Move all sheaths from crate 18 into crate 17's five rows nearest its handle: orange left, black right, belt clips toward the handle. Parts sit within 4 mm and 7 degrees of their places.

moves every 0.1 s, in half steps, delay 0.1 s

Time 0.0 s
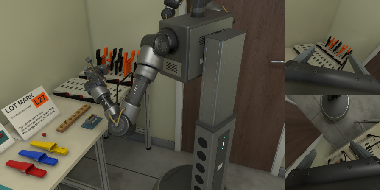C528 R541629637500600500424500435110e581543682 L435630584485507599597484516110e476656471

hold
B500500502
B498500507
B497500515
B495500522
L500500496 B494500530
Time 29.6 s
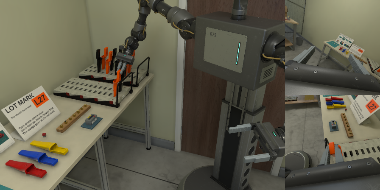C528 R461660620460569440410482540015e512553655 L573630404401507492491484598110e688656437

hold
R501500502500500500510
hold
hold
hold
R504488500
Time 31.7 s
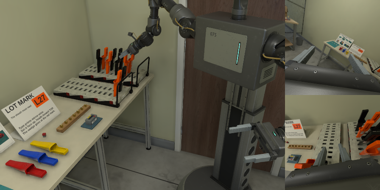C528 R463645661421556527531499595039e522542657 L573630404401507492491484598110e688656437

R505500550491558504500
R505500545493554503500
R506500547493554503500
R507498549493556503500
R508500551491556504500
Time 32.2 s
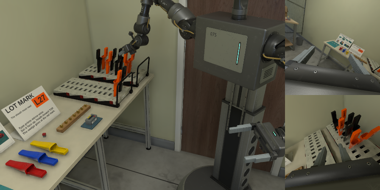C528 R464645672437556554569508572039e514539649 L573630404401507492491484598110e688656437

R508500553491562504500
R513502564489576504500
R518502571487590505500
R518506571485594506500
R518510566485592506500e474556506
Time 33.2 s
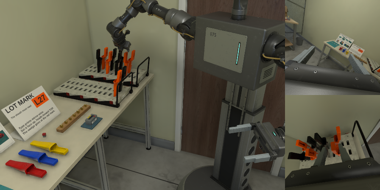C528 R469649700515568572591519464039e501558647 L573630404401507492491484598110e688656437

hold
R500498500
hold
hold
R500510504
R500526511
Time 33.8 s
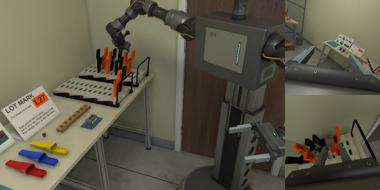C528 R469651701517569571590519460039e500561648 L573630404401507492491484598110e688656437

R500538515
R498542516500500500461
R498532512
hold
hold
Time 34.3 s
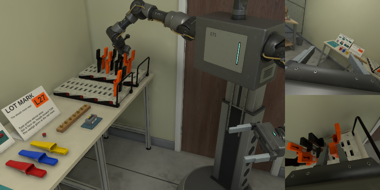C528 R469659704517568571590519460016e500569650 L573630404401507492491484598110e688656437

hold
R501488497
R503468497
R506446493
R511434491
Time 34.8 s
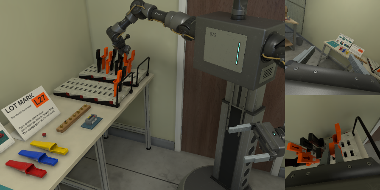C528 R469657704517569571590519460014e500567649 L572630404401507492491484598110e688656437

R507440480502492499500
R498452462504480499500
R485470446507460495500
R478484434510438494500
R472494425514422492500
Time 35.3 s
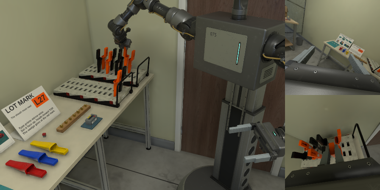C528 R469644697508567574594519473014e503552647 L573630404401507492491484598110e688656437

R473498418515410494500
R473500416514408492500
R475502415514406492500e527464502
R478504423514416492500e536468514
R484502438511430496500e543474521
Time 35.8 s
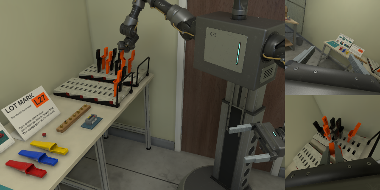C528 R462644676452558566585510552014e508541645 L573630404401507492491484598110e688656437

R485502448509440496500
R487500451509442496500
R487500451509444496500
R487498451509442496500
R484500450509440496500
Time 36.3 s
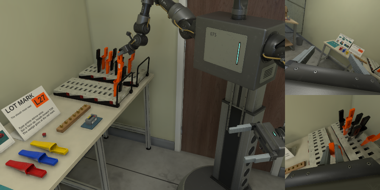C528 R460644664430556544554502584014e517539652 L573630404401507492491484598110e688656437

R483500442511428496500
R481500430514414497500
R482500423516406496500
R485500424516404496500
R485502426517404493500
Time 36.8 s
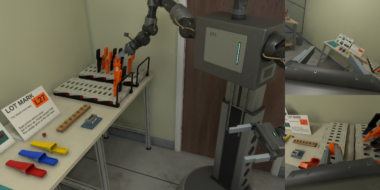C528 R456644647418557496488490599014e524543658 L573630404401507492491484598110e688656437

R486502428516402491500
R486504432516406491500
R486504439514412492500
R487508447513426495500
R488512453511440496500
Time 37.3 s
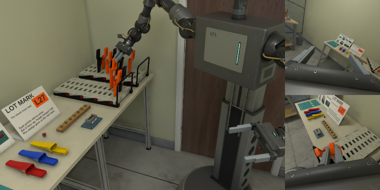C528 R454645632441565452427483566014e519543656 L573630404401507492491484598110e688656437

R490518465507462497500
R493520477504480499500
R496514491
R499506498500498500500
hold
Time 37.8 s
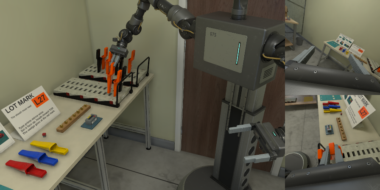C528 R451649624460569440410482540014e514547654 L573630404401507492491484598110e688656437

hold
hold
R503504497498500501505
R507510495
R512516493
R513518495
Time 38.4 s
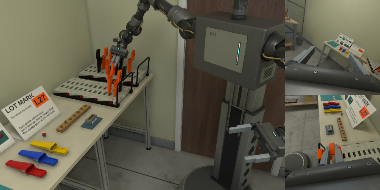C528 R452650623460568439410482539015e513549654 L573630404401507492491484598110e688656437

R509518496
R502518499
R494524502499500498500
R491532504
R491532504
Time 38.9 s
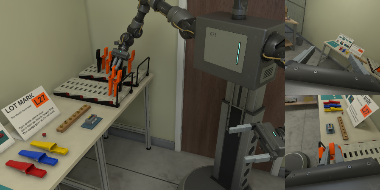C528 R453655623460568439410482539015e512554655 L573630404401507492491484598110e688656437

R493528503
R496514501
hold
hold
R500500500500500500510
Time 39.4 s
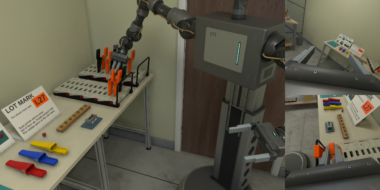C528 R452660624460568439410482540015e511557656 L573630404401507492491484598110e688656437

hold
hold
hold
R503488501
R509470505
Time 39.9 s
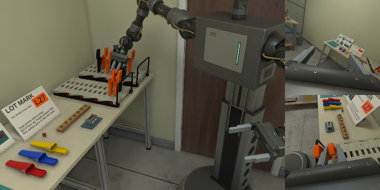C528 R452660624460568439410482540025e511557656 L573630404401507492491484598110e688656437

R517450515
R526438526500504500500
R533438549499516503528
R538454579496536501500
R541476606496554501500
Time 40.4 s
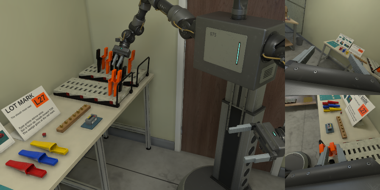C528 R456649629457568441412482543025e516546655 L573630404401507492491484598110e688656437

R541492628494566500500
R541502634492572501500e539502523
R544506635492574501500
R546506637493574499500
R547504638491574499500
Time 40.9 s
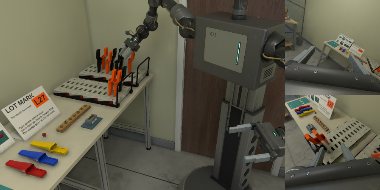C528 R467646662430565472452486586053e528544661 L573630404401507492491484598110e688656437

R550504640490576497500
R551506637490574497500
R551506637490574497500
R549508631488570498500
R543512618488562498500
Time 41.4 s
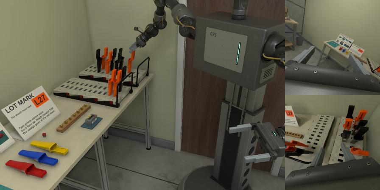C528 R478647692425566508505494600053e534544664 L573630404401507492491484598110e688656437

R533516597493546499500
R518520572496530500500
R505522543497516499500
R497518520
hold
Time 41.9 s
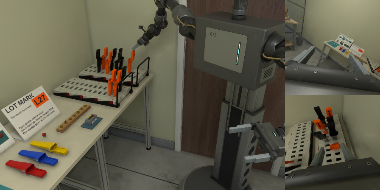C528 R485651714432568529540501592053e535549666 L573630404401507492491484598110e688656437

R500502500
hold
hold
R493516505
R486532508
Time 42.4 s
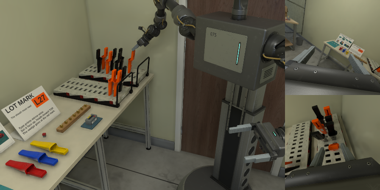C528 R484652715433568529540500592053e535550666 L573630404401507492491484598110e688656437

R482540509
R484536509502500499460
R489524504502500499460
R496508501500502500460
R499498498500502500460
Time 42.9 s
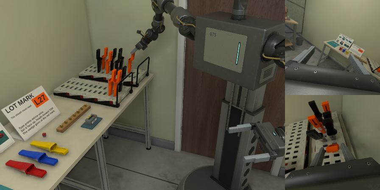C528 R481660717433568530540500592041e532557668 L573630404401507492491484598110e688656437

R501498497500500500464
hold
R502496499
R504480499
R507460497
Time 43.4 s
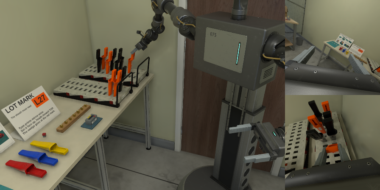C528 R481660716433568530540500592035e532557668 L573630404401507492491484598110e688656437

R511442496
R511436489
R500442472
R484458448
R463476420
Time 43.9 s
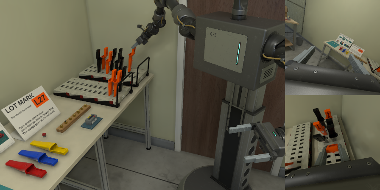C528 R483647714433568530541500591035e535545665 L573630404401507492491484598110e688656437

R447490396
R440498382
R438500378
R437500376
R437500375
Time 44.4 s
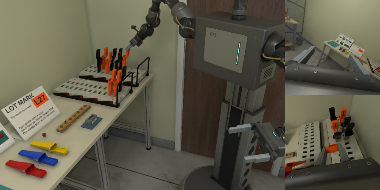C528 R469644686433568530541499591035e528535656 L573630404401507492491484598110e688656437

R437500376
R437500375
R437500375
R437500376e435506457
R439500380
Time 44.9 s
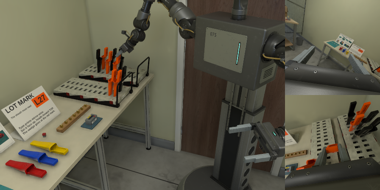C528 R454645656433568530540500591035e516535648 L573630404401507492491484598110e688656437

R441500386
R450504402
R460512421e439524456
R474518450
R485520474
